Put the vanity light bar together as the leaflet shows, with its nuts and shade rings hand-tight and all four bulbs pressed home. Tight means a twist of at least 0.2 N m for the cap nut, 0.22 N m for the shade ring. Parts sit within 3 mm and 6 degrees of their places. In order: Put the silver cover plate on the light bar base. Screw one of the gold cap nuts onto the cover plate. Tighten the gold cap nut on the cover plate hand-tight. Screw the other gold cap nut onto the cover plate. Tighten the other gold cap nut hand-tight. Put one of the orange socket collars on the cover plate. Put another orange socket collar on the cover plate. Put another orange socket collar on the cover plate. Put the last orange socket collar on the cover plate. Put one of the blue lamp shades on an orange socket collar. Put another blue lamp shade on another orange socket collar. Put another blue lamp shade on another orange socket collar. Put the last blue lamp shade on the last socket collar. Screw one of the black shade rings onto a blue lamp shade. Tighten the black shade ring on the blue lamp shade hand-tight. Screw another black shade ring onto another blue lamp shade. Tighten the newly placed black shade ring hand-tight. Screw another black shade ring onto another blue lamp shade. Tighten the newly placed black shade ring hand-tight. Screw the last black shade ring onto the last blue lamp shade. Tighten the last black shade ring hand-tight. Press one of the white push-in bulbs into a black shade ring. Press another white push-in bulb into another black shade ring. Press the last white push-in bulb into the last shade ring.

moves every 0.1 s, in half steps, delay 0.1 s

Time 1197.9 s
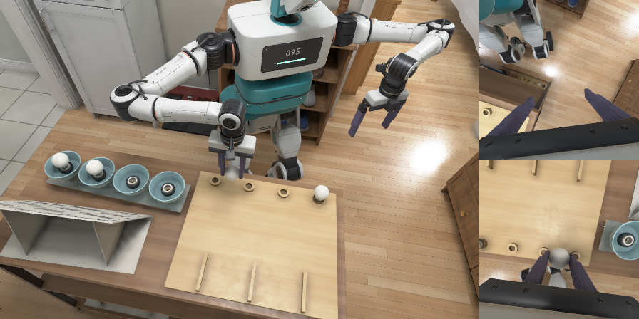C552 R499704392498600501402498518048e423643419 L620695438498600503593501537128e674633493

R393488499499502502500
R393490497
R395492500
R394492501
R394492501501502502500
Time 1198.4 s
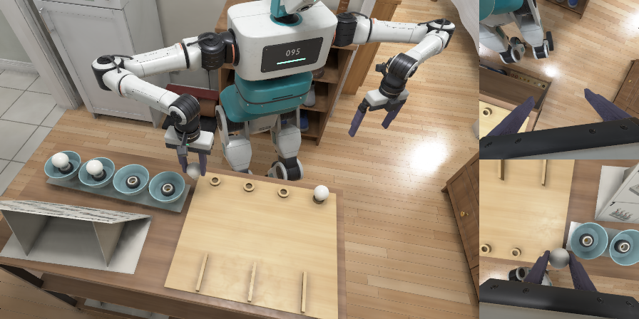C552 R469701392498600501402498519048e409637445 L620695438498600503593501537128e674633493

R394492501e479492571
R397492500e485498564
R397494500
R395498498499502502500
R395502498
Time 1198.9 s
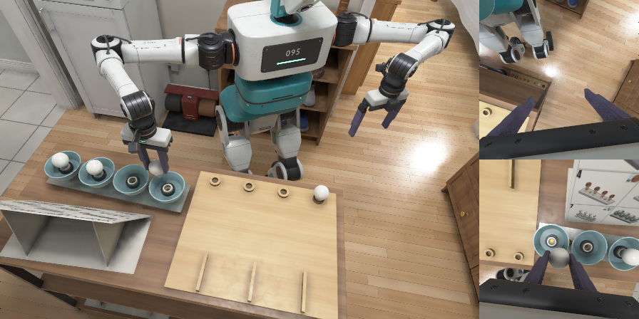C552 R440699393498600502402498520048e406635462 L620695438498600503593501537128e674633493

R411508500
R434514501
R463516501
R488516499
hold
